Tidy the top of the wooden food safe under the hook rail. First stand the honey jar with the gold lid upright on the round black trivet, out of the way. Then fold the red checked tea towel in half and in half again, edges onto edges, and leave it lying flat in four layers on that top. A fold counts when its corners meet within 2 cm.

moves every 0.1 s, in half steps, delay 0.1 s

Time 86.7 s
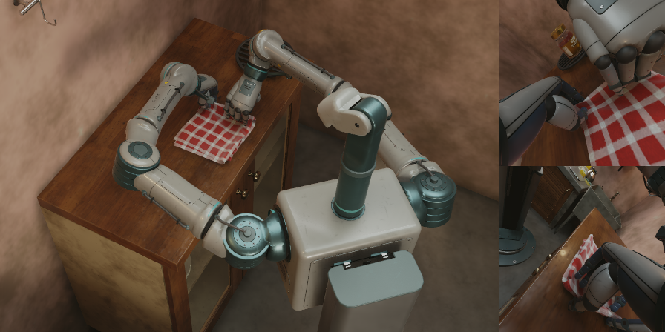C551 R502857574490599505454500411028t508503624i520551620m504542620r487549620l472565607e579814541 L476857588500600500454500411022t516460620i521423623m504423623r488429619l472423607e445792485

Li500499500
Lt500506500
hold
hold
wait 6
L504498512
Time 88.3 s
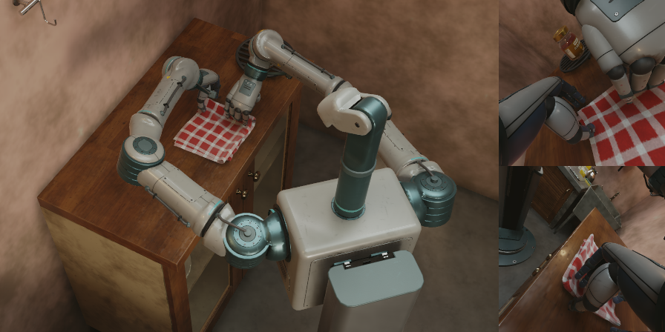C551 R502857574490599505454500411028t508503624i520551620m504542620r487549620l472565607e579814541 L477853591500600500454500411045t515482622i521422623m504423623r487422620l472421607e447791487

L490472489
L489484484
L484490472
L480492460
L477492453e471504455
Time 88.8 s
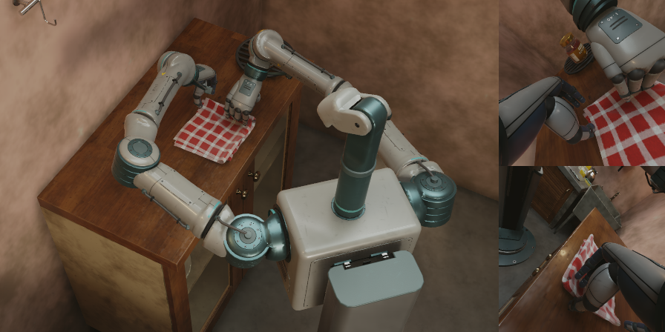C551 R502857575490599505454500411028t508503624i520551620m504542620r487549620l472565607e579814541 L475848587500600500454500411045t515482622i521422623m504423623r487422620l472421607e444789483

Re501506498 L476494451
L478498454
R500502500500500500500 L483502459
L483500462
L484504460
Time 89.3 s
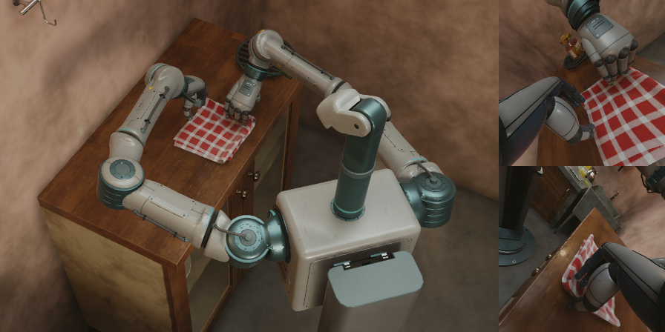C551 R502857574490599505454500411028t508503624i520551620m504542620r487549620l472565607e579815541 L469847575500600500454500411045t515482622i521422623m504423623r487422620l472421607e437791470

L485504463
R500500500 L487504467
L488506469
L490508470
L492508474
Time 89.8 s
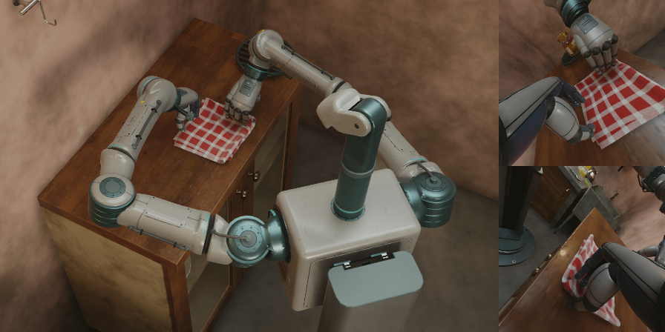C551 R502857574490599505454500411028t508503624i520551620m504542620r487549620l472565607e579815541 L465848564500600500454500411045t515482622i521422623m504423623r487422620l472421607e434793459

L492506479
L496502488
hold
hold
L499504502503500499500
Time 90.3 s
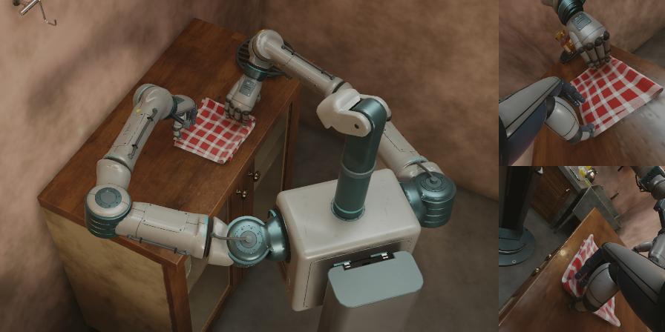C551 R502857574490599506454500411028t508503624i520551620m504542620r487549620l472565607e579815541 L463849560500600500454500411045t515482622i521422623m504423623r487422620l472421607e433794456

L499508502505500496500
L497510501507500497500
L496510502508500495500
L498514503509500496500
L498514503509500496500
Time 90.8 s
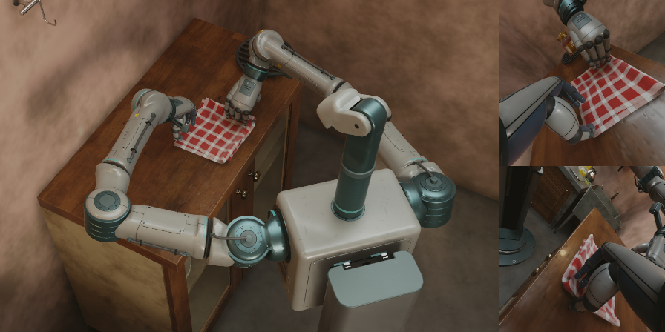C551 R502857574490599506454500411028t508503624i520551620m504542620r487549620l472565607e579815541 L463851561503600505454505411045t515482622i521422623m504423623r487422620l472421607e432796454

L499516502510500495500
L498516499510500495500
L498516499
L500516500
L502514501
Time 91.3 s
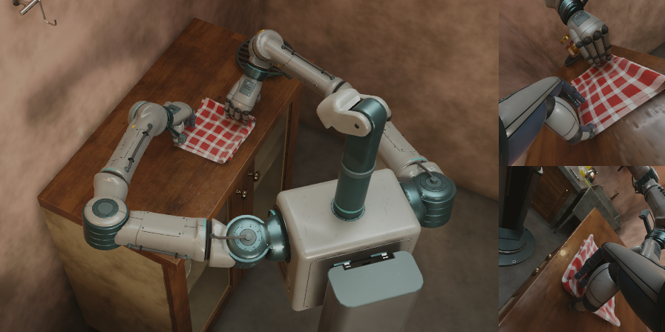C551 R502857574490599506454500411028t508503624i520551620m504542620r487549620l472565607e579815541 L463855562506599513455514412045t515482622i521422623m504423623r487422620l472421607e432799452

L500510500
L500506500
hold
hold
hold
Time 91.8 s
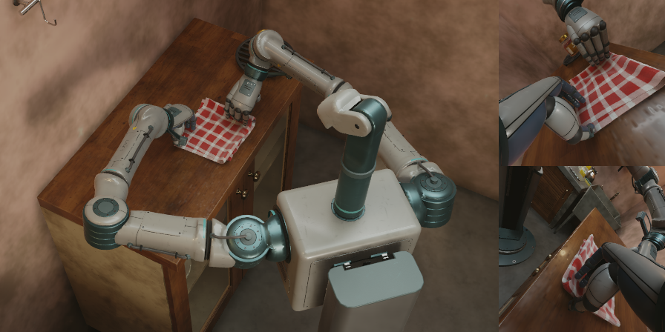C551 R502857574490599506454500411028t508503624i520551620m504542620r487549620l472565607e579815541 L463857562506599513455514412045t515482622i521422623m504423623r487422620l472421607e432799452

R501502503
R501504503
R501504503
R502502504
R504500505
R503500507
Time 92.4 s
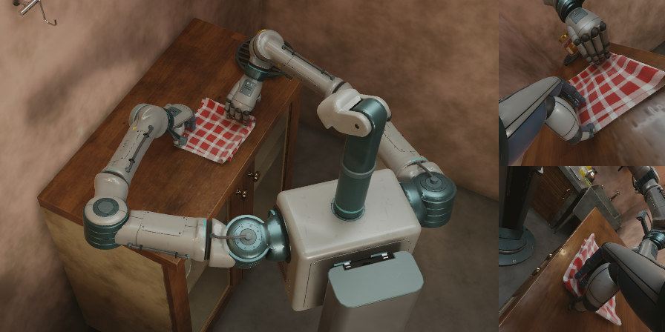C551 R503857575490599505454500411028t508503624i520551620m504542620r487549620l472565607e579815540 L463857562506599513454514412045t515482622i521422623m504423623r487422620l472421607e432799452

R503500507
R504500505
R506500506
R504500505
R502500504
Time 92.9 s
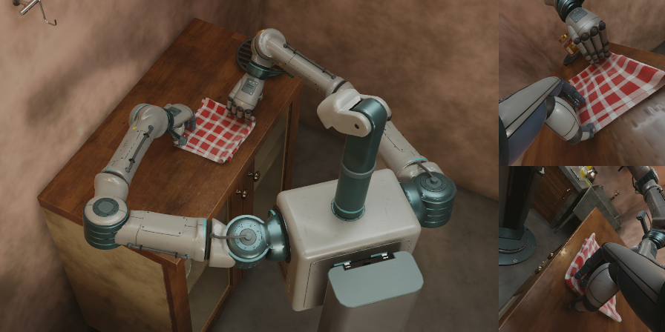C551 R504857576490599506454500411028t508503624i520551620m504542620r487549620l472565607e579815541 L463857562506599513454514412045t515482622i521422623m504423623r487422620l472421607e432799452

hold
hold
hold
L500504500497500501500
L500506500493500503500t500501500
L499506502491500504500
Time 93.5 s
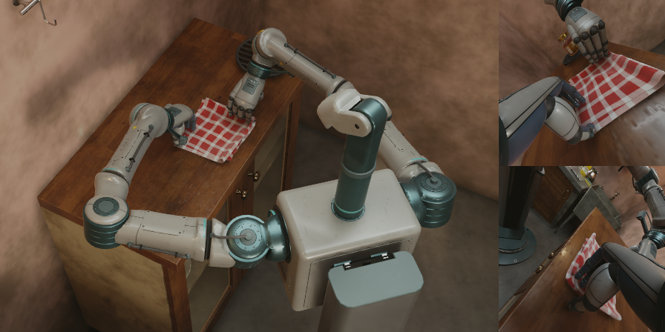C551 R504857577490599506454500411028t508503624i520551620m504542620r487549620l472565607e579815541 L463857562505599511454512412044t515482622i521422623m504423623r487422620l472421607e432799453

L501506503491500504500
L501506503491500504500
L500506500492500505500
L500504500
hold
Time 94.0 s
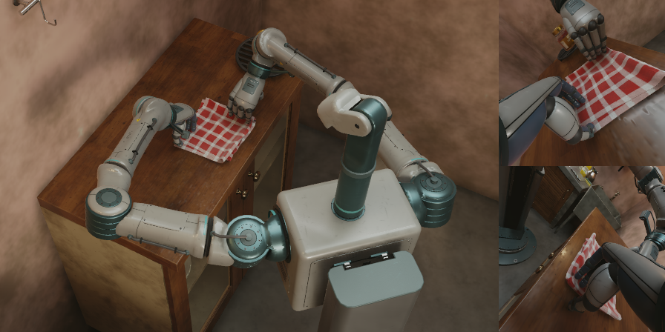C551 R504857577490599506454500411028t508503624i520551620m504542620r487549620l472565607e579815541 L463858562501600503454504411044t515482622i521422623m504423623r487422620l472421607e433796457

hold
Li500505500m500505500r500505500
hold
hold
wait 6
L500504500500502500500
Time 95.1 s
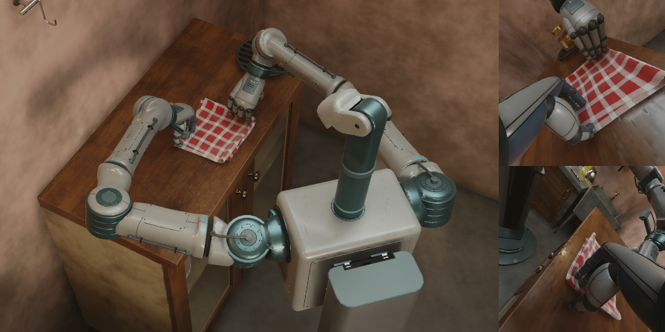C551 R504857577490599506454500411028t508503624i520551620m504542620r487549620l472565607e579815541 L463858562501600503454504411040t515482622i521427623m504427623r487427620l472421607e433796457

L500504500500504500500
L501504498500506500500
L501504498500508500500
L501504498498508499500
L501504498498508499500
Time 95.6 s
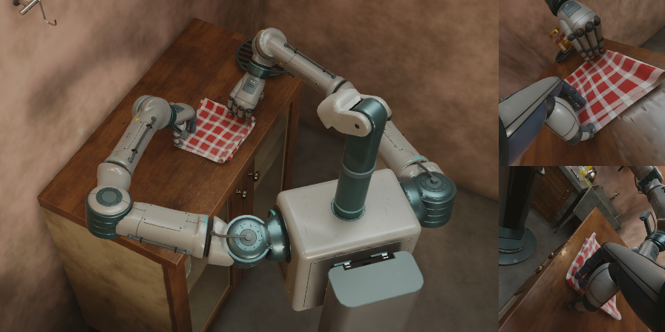C551 R504857577490599506454500411028t508503624i520551620m504542620r487549620l472565607e579815541 L463858562502600503450504414040t515482622i521427623m504427623r487427620l472421607e433796457

L501504498500508500500
L501504498500506500500
L500504500500504500500
hold
L500504500
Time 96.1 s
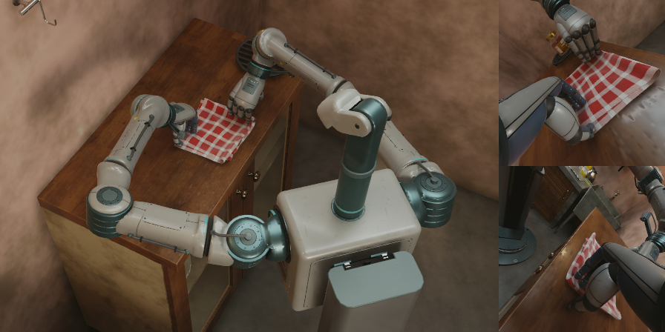C551 R504857577490599506454500411028t508503624i520551620m504542620r487549620l472565607e579815541 L463858562502600503445503416040t515482622i521427623m504428623r487427620l472421607e433797458

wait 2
L498498499501500498500
L498494499504500498500
L498490499507498497500
L498486499508498495500
R500500500 L498486499508498495500
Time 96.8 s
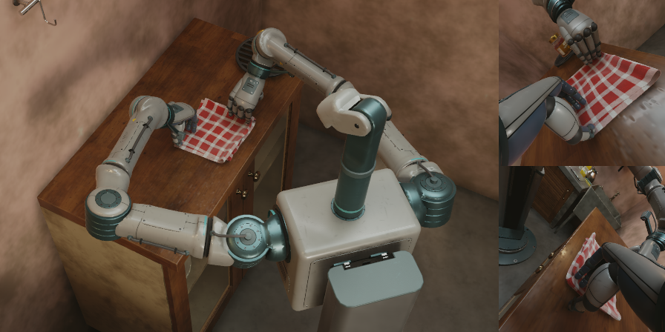C551 R504857577490599505454500411028t508503624i520551620m504542620r487549620l472565607e579815541 L463856562504600506446507416041t515483622i521427623m504428623r487427620l472421607e432797456

L498490499508498495500
L499494502505496496500
L497500505504496498500
L495500509503496499500
L492500514501494498500
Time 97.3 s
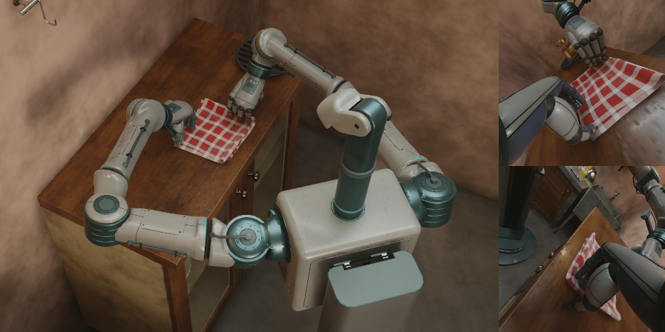C551 R504857577490599506454500411028t508503624i520551620m504542620r487549620l472565607e579815541 L463854562507599511449513415041t515483622i521427623m504428623r487427620l472421607e432798453

L491500515501494498500
L491502518503496499500
L490500520503496499500
L491500518500496500500
L492500516500496500500
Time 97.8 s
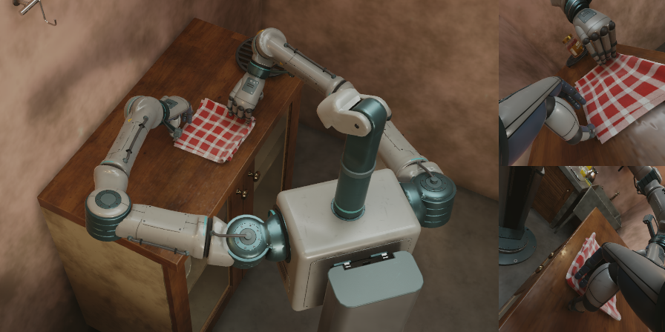C551 R504857577490599506454500411028t508503624i520551620m504542620r487549620l472565607e579815541 L460854567507599513453515413041t515483622i521427623m504428623r487427620l472421607e432797456

L492500514503496499500
L495500509
hold
hold
L500504500
L497508501
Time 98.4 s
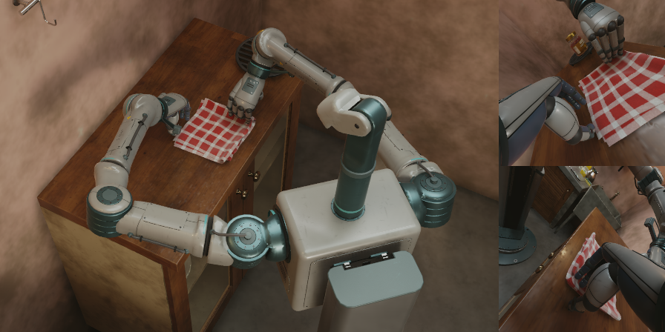C551 R504857577490599506454500411028t508503624i520551620m504542620r487549620l472565607e579815541 L459854570507599514455516412041t515483622i521427623m504428623r487427620l472421607e433797458

L496510502
L496512502
L497512501
L497510501
L499506502
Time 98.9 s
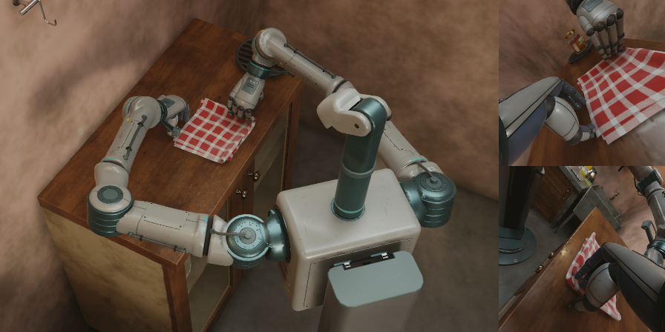C551 R504857577490599506454500411028t508503624i520551620m504542620r487549620l472565607e579815541 L458857570507599514455516412040t515483622i521427623m504428623r487427620l472421607e433798459

Lt500501500
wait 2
L498506499
L499506497
L499506495
L499506495
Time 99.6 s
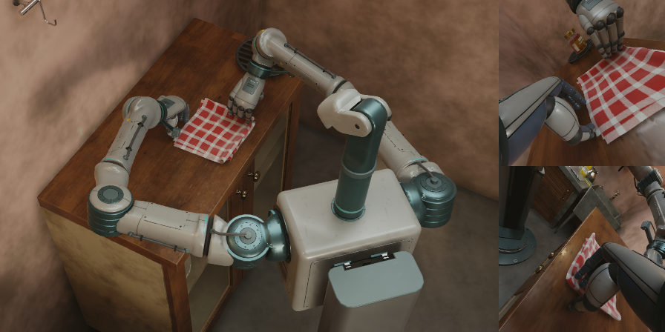C551 R504857577490599506454500411028t508503624i520551620m504542620r487549620l472565607e579815541 L458857570507599514455516412040t515483621i521427623m504428623r487427620l472421607e433798459

L497504493
L497504493
L500504493
L500504493
L499504495
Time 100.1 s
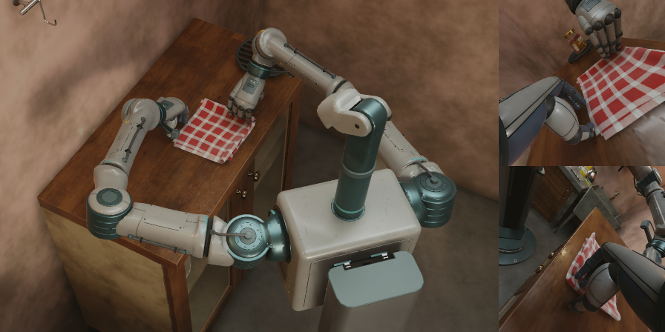C551 R504857577490599506454500411028t508503624i520551620m504542620r487549620l472565607e579815541 L458857568507599514455516412039t515481621i521427623m504428623r487427620l472421607e433798458

L498504496
L497500498
L498494499
L497490501
L499486502
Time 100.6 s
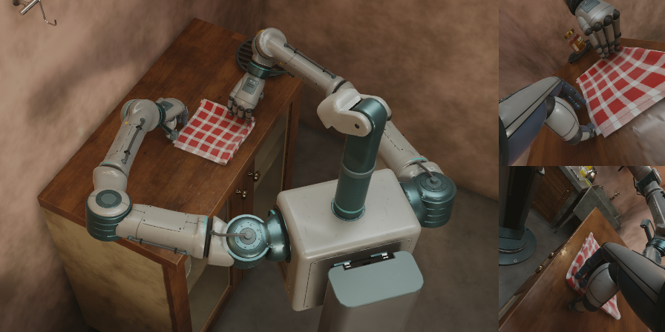C551 R504857577490599505454500411028t508503624i520551620m504542620r487549620l472565607e579815541 L457857568507599514455516412040t515483622i521427623m504428623r487427620l472421607e432798457

L499486502
L499488502
hold
L500498500
hold
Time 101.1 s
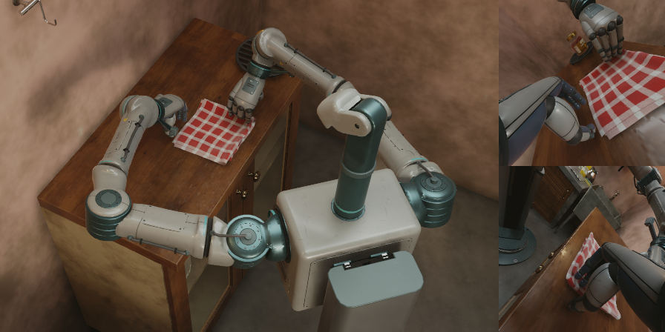C551 R504857577490599506454500411028t508503624i520551620m504542620r487549620l472565607e579815541 L457854568507599514455516412041t515483622i521427623m504428623r487427620l472421607e432797456

hold
R500492500 L503492490
R499484502 L508484484501500498500
R500478500 L512478477504500498500
R501476498 L514478473
R501480498 L518486471503500499500
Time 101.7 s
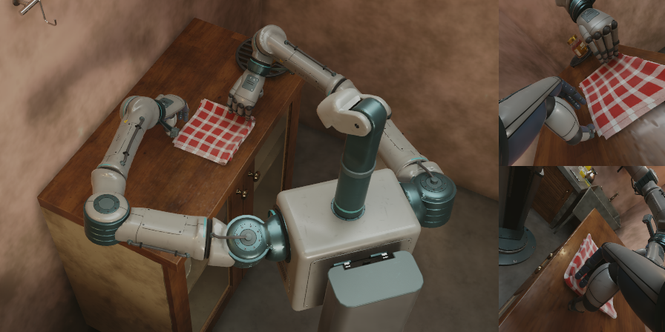C551 R504854577490599505454500411028t508503624i520551620m504542620r487549620l472565607e578813541 L459851565508598516455518412041t515483622i521427623m504428623r487427620l472421607e432797452

R500484500 L522494471504500498500
R502486501 L526500469504500498500
R506488501 L531502465504500498500
R509490501 L537500466504500498500
R510490499 L543498467504500498500
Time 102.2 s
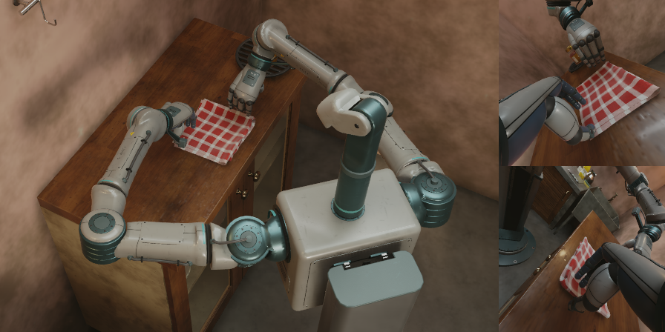C551 R505849577490599506454500411028t508503624i520551620m504542620r487549620l472565607e580811542 L466849555510598520456522413041t515483622i521427623m504428623r487427620l472421607e431801441

R513490498 L545500468504502498500
R514490499 L545502468504502498500
R513492501 L544502470504500498500
R512492500 L542502474504500498500
R512494500 L539502477502500497500
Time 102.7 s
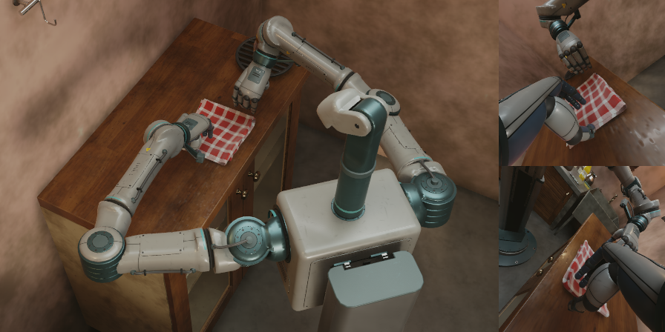C551 R508847577490599506454500411028t508503624i520551620m504542620r487549620l472565607e584811543 L477849548511597523456526414041t515483622i521427623m504428623r487427620l472421607e432804435

R512494500e511508502 L536504479502500497500
R512494500 L533512480
R512496500 L529518483
R510496499 L524520487503500499500e501496498
R509496501 L520518491
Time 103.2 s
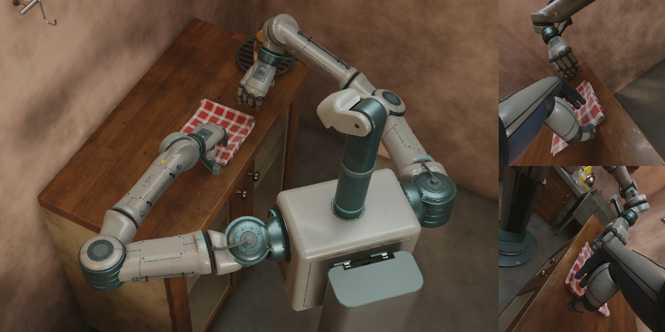C551 R511845577490599506454500411028t508503624i520551620m504542620r487549620l472565607e587812544 L487851542513596525456528414041t515483622i521427623m504428623r487427620l472421607e432806432

L510510495
R503502499 L504504498
L500500500
hold
hold
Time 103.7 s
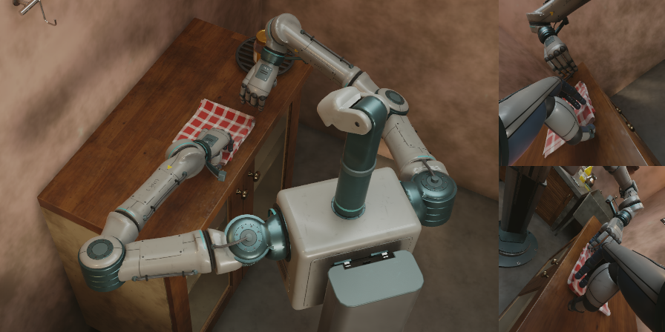C551 R513845577490599506454500411028t508503624i520551620m504542620r487549620l472565607e589811544 L489854541513596526457529415041t515483622i521427623m504428623r487427620l472421607e432805431

L502502501
L503504502
L503504502
L503504502
L504504500
L504506500
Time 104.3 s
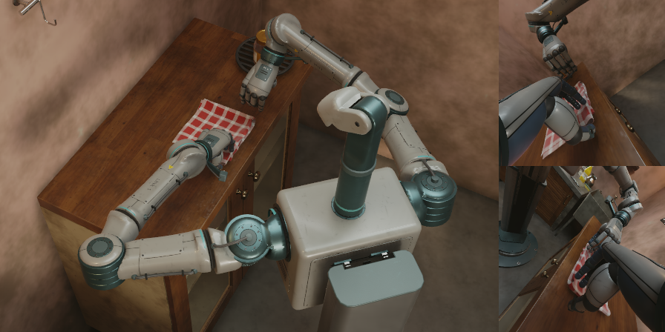C551 R513845577490599506454500411028t508503624i520551620m504542620r487549620l472565607e589811544 L490855541513596526457529415041t515483622i521427623m504428623r487427620l472421607e432805433

L506506501
L505504503
L505504503
L505502503
L505500503
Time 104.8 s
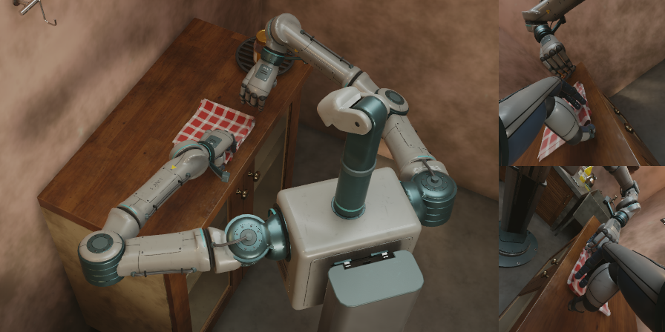C551 R513845577490599506454500411028t508503624i520551620m504542620r487549620l472565607e589811544 L491856542513596526457529415041t515483622i521427623m504428623r487427620l472421607e432804434

L505500503
L505500503
L504500505
L503500507
L503500507
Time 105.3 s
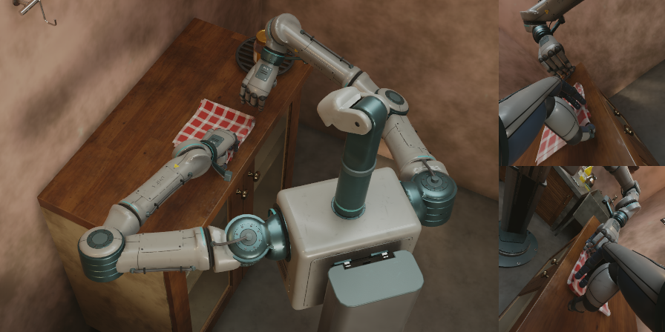C551 R513845577490599506454500411028t508503624i520551620m504542620r487549620l472565607e589811544 L493856543513596526457529415041t515484622i521427623m504428623r487427620l472421607e432803436

L503500507
L503500507
L503500507e499504509
L503500507
L501500505
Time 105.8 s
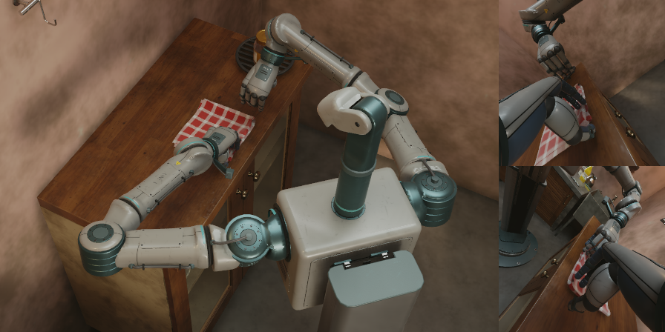C551 R513845577490599506454500411028t508503624i520551620m504542620r487549620l472565607e589812544 L494856544513596526457529415041t515484622i521427623m504428623r487427620l472421607e431803439

L500498504
L501500503
hold
hold
hold
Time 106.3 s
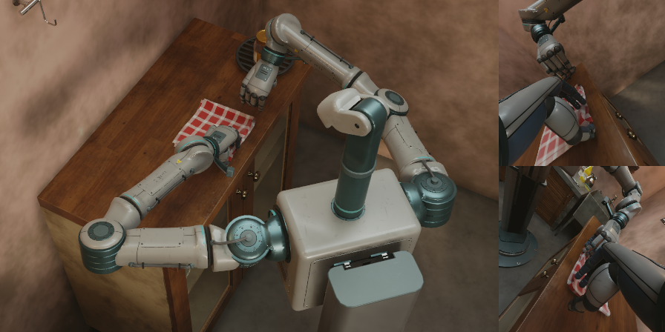C551 R513845577490599505454500411028t508503624i520551620m504542620r487549620l472565607e589812544 L494856546513596526457529415041t515484622i521427623m504428623r487427620l472421607e431803440

L498498496
L497498493
L499498490
L497498489
L497498489
L497498489
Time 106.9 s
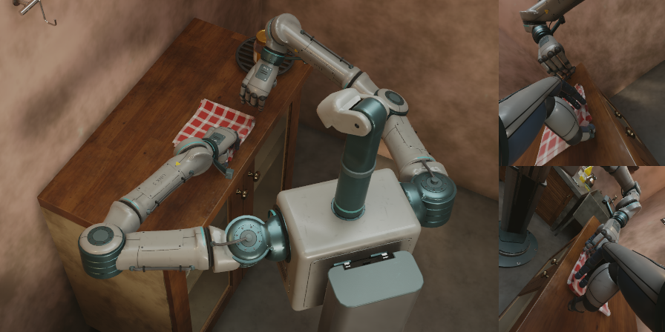C551 R513845577490599505454500411028t508503624i520551620m504542620r487549620l472565607e589812544 L493855544513596526457529415041t515484622i521427623m504428623r487427620l472421607e432804437

L497498489
L497498489
L497498489
L498498492
L500498496
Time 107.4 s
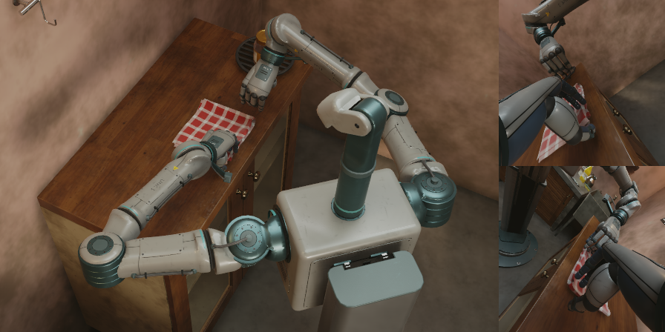C551 R513845577490599505454500411028t508503624i520551620m504542620r487549620l472565607e589812544 L493855541513596526457529415041t515484622i521427623m504428623r487427620l472421607e432806433

hold
hold
hold
L494494499497500501500
L488488497
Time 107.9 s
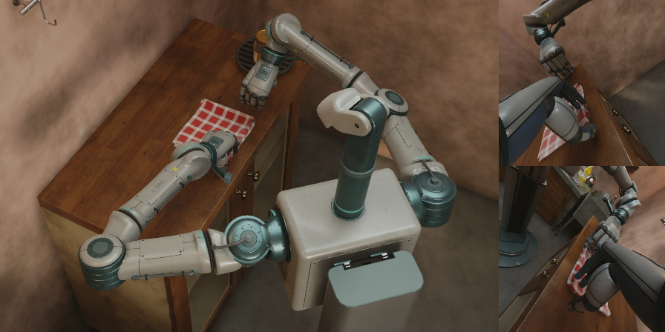C551 R513845577490599505454500411028t508503624i520551620m504542620r487549620l472565607e589812544 L492854540513596526457529415041t515484622i521427623m504428623r487427620l472421607e432806432

L483486497496500502500
L481484496496500502500
L480480495496500502500
L480478495495500501500e502494492
L481480496493500503500
